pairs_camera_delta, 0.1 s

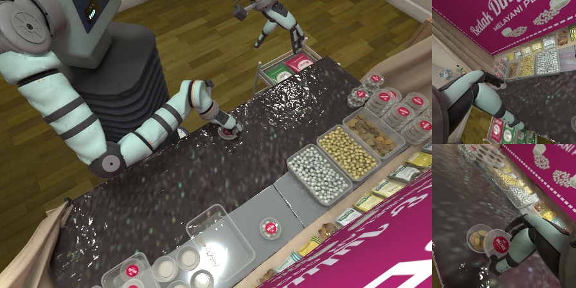R 43 -49 866, 10 33 94, 86 45 -25, 39, tips 13 4 98, 13 74 99, 6 37 56. L 155 -248 654, 0 47 88, -98 -16 9, 81, tips 13 10 103, 18 -89 104, 3 -89 105. Camera 775, 0 -48 -88

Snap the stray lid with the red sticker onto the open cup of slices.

R: position x=+6 y=-5 z=+6 rotation rx=+2.0 ry=+1.3 rz=-0.7 grip=-15 thumb thumb_x=+0 thumb_y=+3 thumb_z=+1 index index_x=+0 index_y=-3 index_z=+0 middle middle_x=+0 middle_y=+0 middle_z=+0 | L: position x=+0 y=+0 z=+0 rotation rx=+0.0 ry=+0.0 rz=+0.0
